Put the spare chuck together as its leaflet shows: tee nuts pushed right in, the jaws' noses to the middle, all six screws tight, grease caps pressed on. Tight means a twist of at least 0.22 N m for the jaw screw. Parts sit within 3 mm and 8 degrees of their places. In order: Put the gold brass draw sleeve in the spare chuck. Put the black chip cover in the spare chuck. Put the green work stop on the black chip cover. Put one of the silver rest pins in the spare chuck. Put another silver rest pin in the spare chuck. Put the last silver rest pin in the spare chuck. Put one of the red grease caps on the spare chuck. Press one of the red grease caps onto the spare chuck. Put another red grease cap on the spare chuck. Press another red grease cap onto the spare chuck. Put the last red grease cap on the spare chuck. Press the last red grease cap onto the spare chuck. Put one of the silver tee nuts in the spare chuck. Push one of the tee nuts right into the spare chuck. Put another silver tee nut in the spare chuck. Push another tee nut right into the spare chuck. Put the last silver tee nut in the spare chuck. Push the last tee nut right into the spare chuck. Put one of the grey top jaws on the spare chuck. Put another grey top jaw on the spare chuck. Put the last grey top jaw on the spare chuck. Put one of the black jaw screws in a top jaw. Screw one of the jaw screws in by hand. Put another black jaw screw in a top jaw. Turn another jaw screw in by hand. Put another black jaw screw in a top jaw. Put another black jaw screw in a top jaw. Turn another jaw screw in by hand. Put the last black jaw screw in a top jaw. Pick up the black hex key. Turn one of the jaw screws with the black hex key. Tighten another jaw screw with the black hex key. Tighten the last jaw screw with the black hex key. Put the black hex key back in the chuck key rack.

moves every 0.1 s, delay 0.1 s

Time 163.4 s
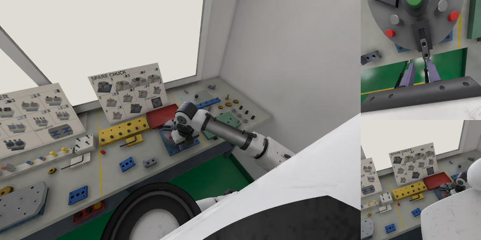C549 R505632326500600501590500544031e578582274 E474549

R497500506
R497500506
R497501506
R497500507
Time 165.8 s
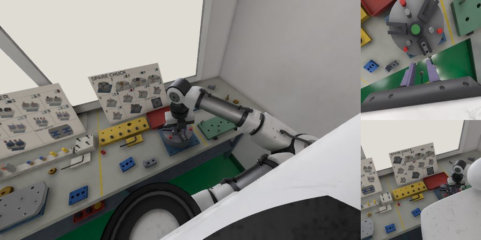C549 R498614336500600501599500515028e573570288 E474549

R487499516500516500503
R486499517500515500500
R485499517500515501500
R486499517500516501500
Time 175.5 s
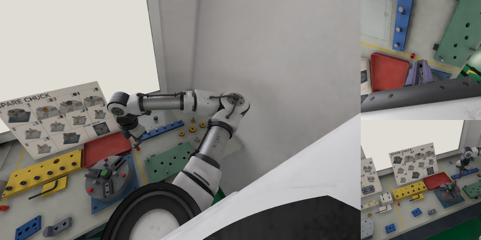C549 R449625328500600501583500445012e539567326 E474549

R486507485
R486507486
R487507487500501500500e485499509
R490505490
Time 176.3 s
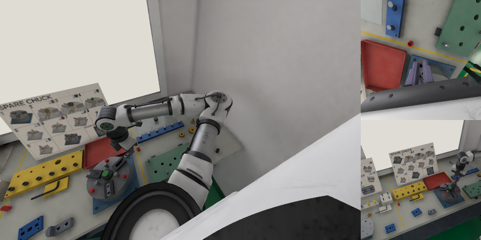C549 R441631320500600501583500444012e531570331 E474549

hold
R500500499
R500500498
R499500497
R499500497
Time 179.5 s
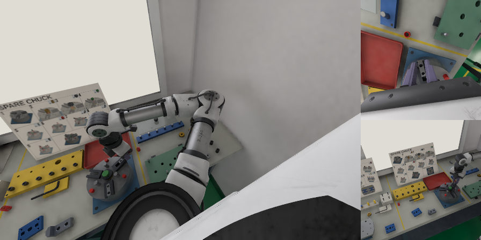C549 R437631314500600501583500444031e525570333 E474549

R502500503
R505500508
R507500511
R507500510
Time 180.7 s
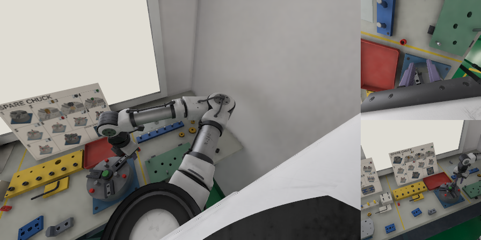C549 R444632314500600501583500444031e532571330 E474549

R496500495
R497501494
R497500495
R496499495
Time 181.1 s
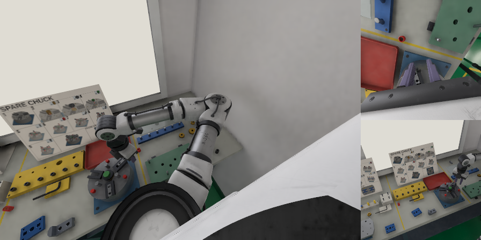C549 R443634312500600501583500444031e530572331 E474549

R496499495
R496500495
R497501496
hold
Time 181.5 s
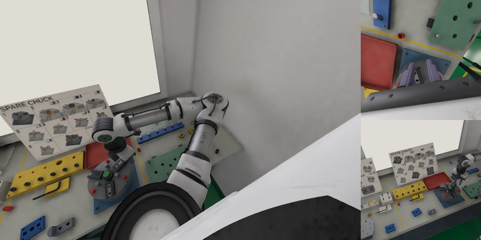C549 R441634311501600501583500444030e528572332 E474549

hold
R499500499
R501499501499499500503
R503491504499498500503
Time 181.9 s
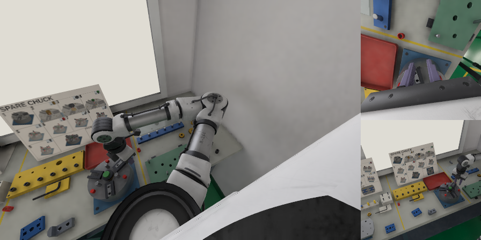C549 R441634311501600501583500444031e528572332 E474549

R505483508499497501503
R505479514500495501497
R504480520500493500500
R502486530500490499500
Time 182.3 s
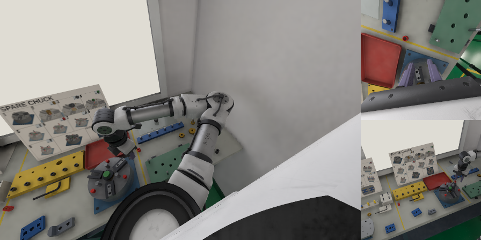C549 R443626316500600501587500450029e532569330 E474549

R501494538500486500500
R500499543500485500500e503502499
R499501545500485500500
R499501545500485500500
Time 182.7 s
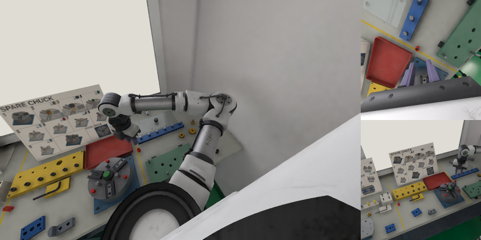C549 R443625336500600500596500472028e533571329 E474549

R500502545500484500503
R500501546501484500500
R499501547501484500500e491499504
R499501547501485500500
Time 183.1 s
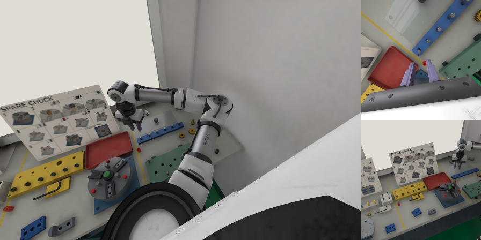C549 R443625353500600500600500492028e530572331 E474549

R499500546501485500503
R499499546501485500495
R499500546501484500500e483499507
R499501545500484500500
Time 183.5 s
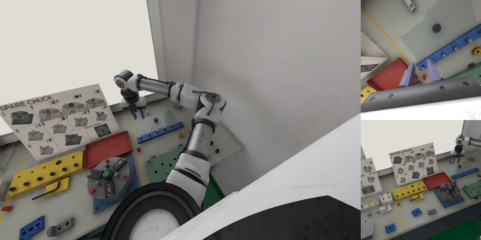C549 R443624372500600500599500514031e524572334 E474549

R498501545500485500505
R498503544501485500500
R498505543501485500500
R497509538501487500500
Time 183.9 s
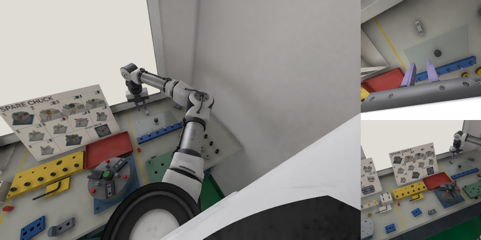C549 R442626391500600500594500535026e514574337 E474549

R496514532501491500500
R494519527501493500500
R493523524501494500500
R492525522501495500500
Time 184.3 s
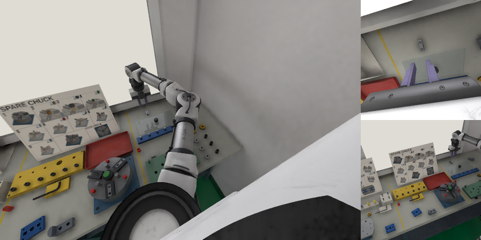C549 R440633403500600500589500546026e504578339 E474549

R492524521501496500500
R493518516501497500500
R495511510501498500500
R498505504
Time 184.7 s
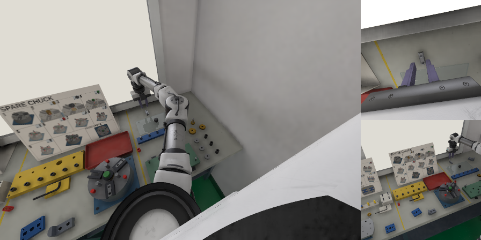C549 R438641410500600500586500550026e495581339 E474549

hold
hold
hold
R500507501500500501503e500498500
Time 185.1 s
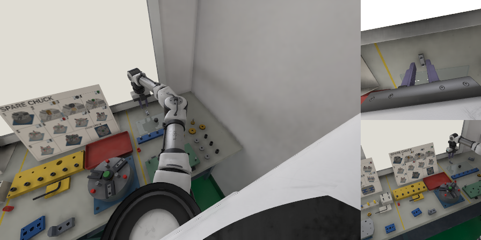C549 R438642410500600501586500550026e495581340 E474549

R501513501
R501517501
R500518500
R500516500500500500495
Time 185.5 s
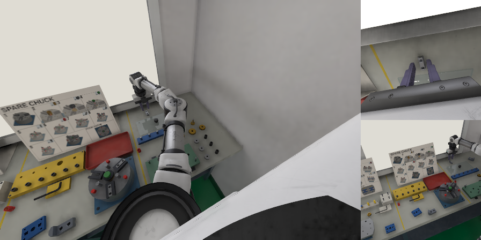C549 R438649410499600501586501550029e495584339 E474549

R500514500
R500510500
R500506500500500500506
R500503500
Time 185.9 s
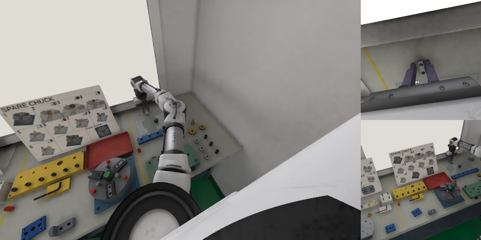C549 R438653410499600501586501550024e494587339 E474549

hold
hold
R500500499500500500476
hold
R500500500
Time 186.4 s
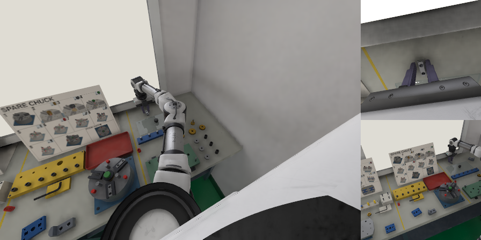C549 R438654410499600501586501550025e495587339 E474549

hold
hold
hold
hold
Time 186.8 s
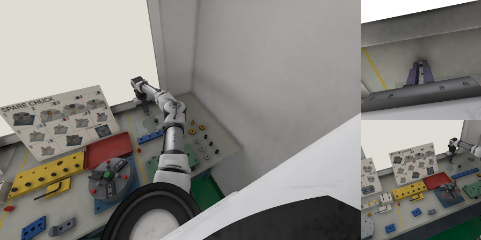C549 R438654410499600501586501550012e494587339 E474549

hold
R500490500
R500482499
R500473498
R500469497
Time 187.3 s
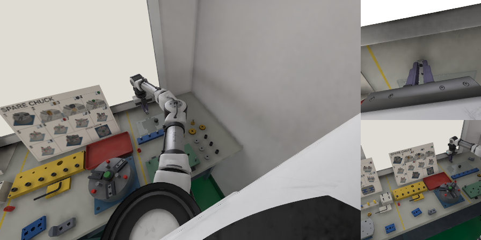C549 R438647410499600501586501550012e496584339 E474549

R501468492
R501471486500499500500e516484500
R500476476500497500500
R499479467499495500500
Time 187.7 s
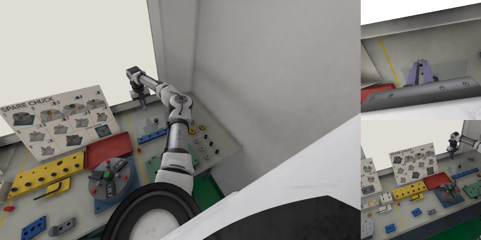C549 R438635404499600501585500552012e502578339 E474549

R499482460499493500500
R499484456499493500500
R499485454499493499500e524492495
R498484454499493500500
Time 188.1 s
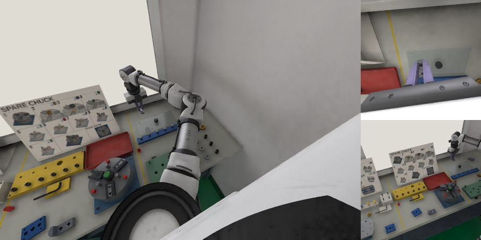C549 R437627384500600501579500561012e514576337 E474549

R498485455499493500500
R497486455499493500500
R493488456499492500500e508493497
R488490457499491500500
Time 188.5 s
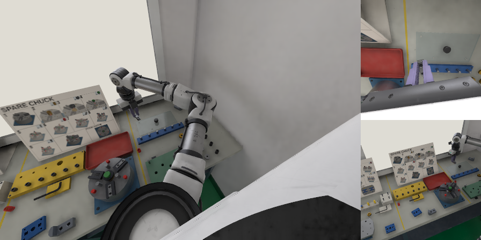C549 R436621368499600501573500568012e520573335 E474549

R482494459499489499500
R477495460500487500500
R474498461500487500500
R473499462499487500500e480498506
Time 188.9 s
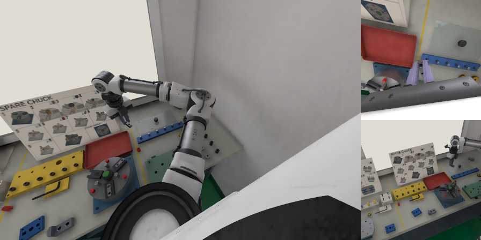C549 R427618351500600501560500580012e516571336 E474549

R472499462499487500500
R472499462500486500500
R472499461500486500500
R472498462500487500500e470497504
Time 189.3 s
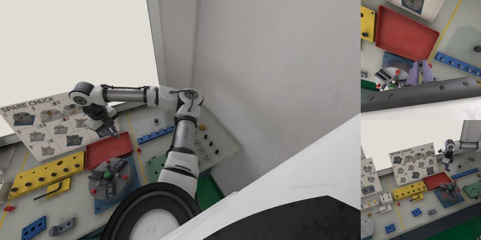C549 R415620334500600500543500590012e505572339 E474549

R472499462499487500500
R472499463499487500500
R472499462500487501500e465497500
R472500461500487501500
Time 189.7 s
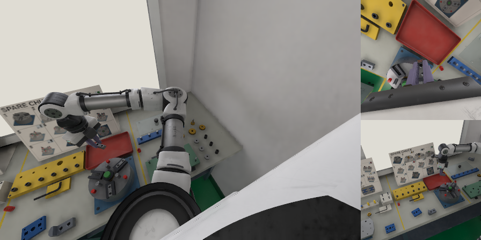C549 R401619316499600500523500597012e491571340 E474549

R474501462500486500500
R477503466500487500500
R483508472500491500500e475501497
R489511478499495500500
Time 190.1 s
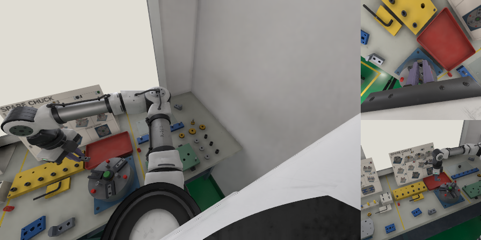C549 R393621304500600500508500600012e477571338 E474549

R494515484
R497519487
R498520489
R499520490
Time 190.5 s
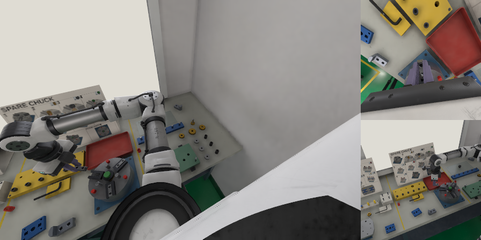C549 R391629298500600500506500600012e473575338 E474549

R499515493
R500509496
R500503498
hold
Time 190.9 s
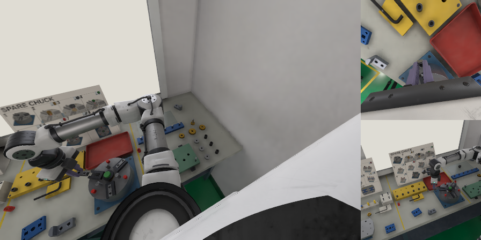C549 R391633296500600499507501600012e472578338 E474549

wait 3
R500500500
R500502500
hold
hold
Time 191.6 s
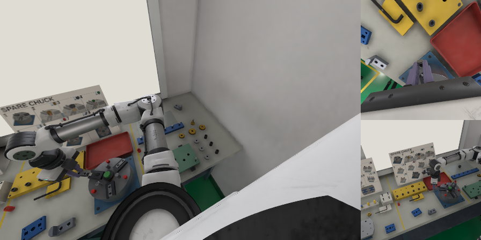C549 R391634296500600499507501600012e472578338 E474549

hold
R502500500
R503501500
R504501501
R505501501e505497501
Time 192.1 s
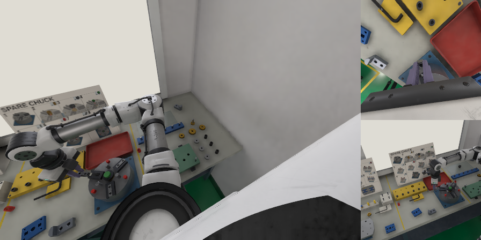C549 R392634296500600499506501600012e473579338 E474549

R505500500
R504499499
R504499499
R504499499
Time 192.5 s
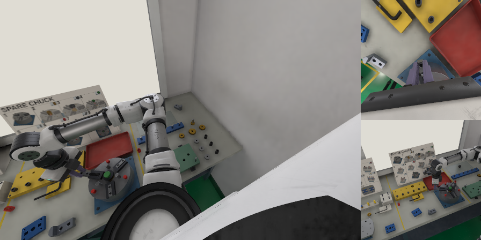C549 R394634296499600499507501600012e475578338 E474549

R503499500
R501499500
hold
hold
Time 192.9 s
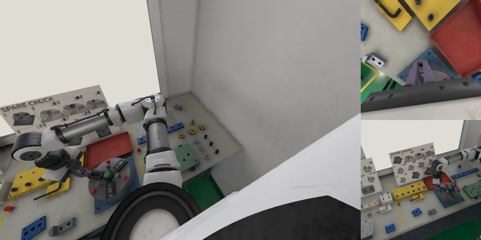C549 R395634296500600499507501600012e475578338 E474549

R502499500
R504499500
R506499499
R506499499
R506499499
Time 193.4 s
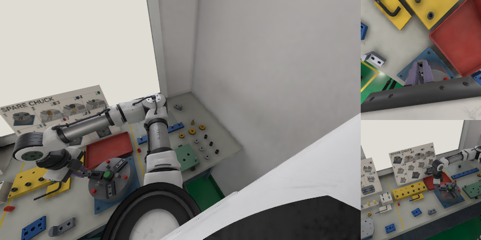C549 R396634296499600500507500600012e477578338 E474549

R506499499
R506499499
R505499499
hold
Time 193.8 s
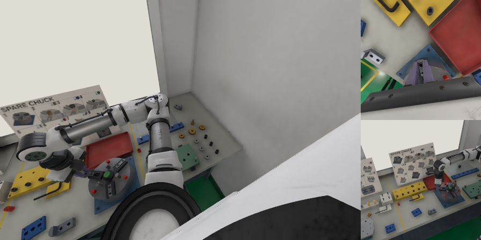C549 R399634295499600500506500600012e479578339 E474549

R502499500500500500500
hold
hold
R500499500500500500519
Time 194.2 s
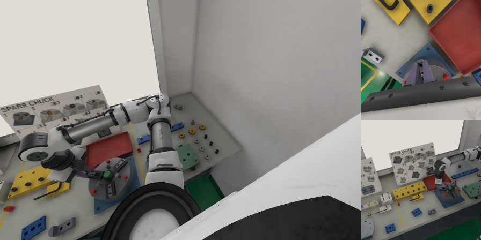C549 R399634295499600500506500600012e479578339 E474549

hold
hold
hold
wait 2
R499500500
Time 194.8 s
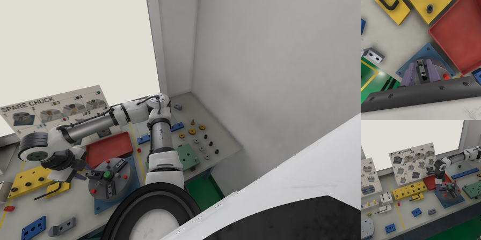C549 R399634295499600500506500600031e479578339 E474549

R493500500
R488500501
R487501501
R489501501
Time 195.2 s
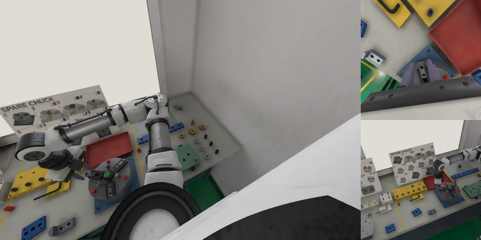C549 R396634296499600500506500600031e476578338 E474549

R494502506
R499503511
R502503512
R502501510
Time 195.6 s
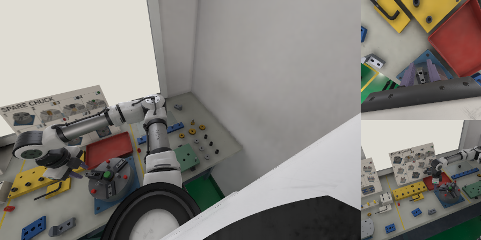C549 R394635299499600500506501600031e476579338 E474549

R503500506e505496501
R505500502
R506500500
R506499500
